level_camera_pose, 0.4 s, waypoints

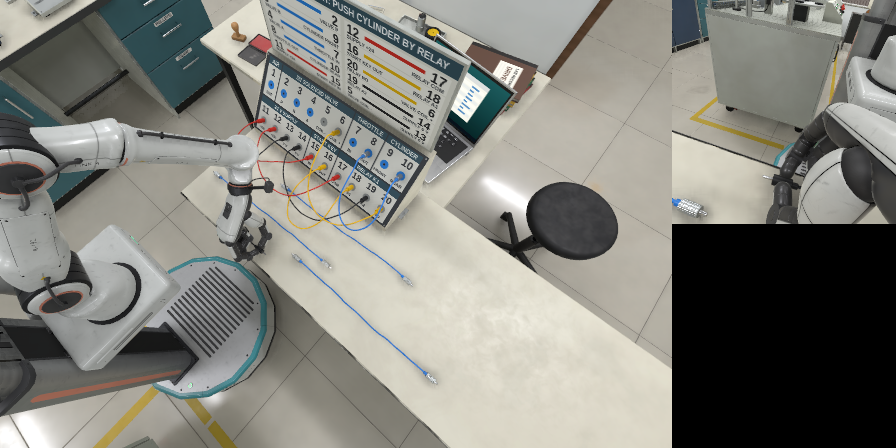R -268 869 250, 32 90 -30, -66 -2 -75, 0, tips 25 52 154, 26 80 156, 9 64 89, -14 61 79, -31 60 72. Base. Camera 892, -4 93 36, 100 5 0
R433717312532590470434498425000t500500500i500500500m500500500r500500500l500500500 B500500500

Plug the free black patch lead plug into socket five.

R437704317530592474447494415000t502510496i502490495l501499501
